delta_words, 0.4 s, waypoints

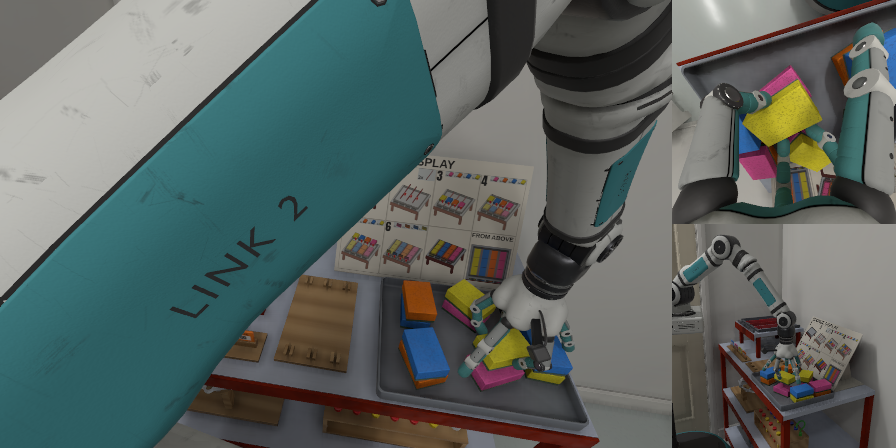R 320 500 318, 0 100 0, -24 0 97, 59, tips 0 -37 146, 102 -33 138, 22 31 146, -23 30 146, -101 -33 138. Base. Camera 596, 3 62 78, 100 -5 0

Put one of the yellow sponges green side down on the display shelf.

R up 2 tipaway 0 close 2t500501500i507498494m500500501r501500500l493498495 B500500500
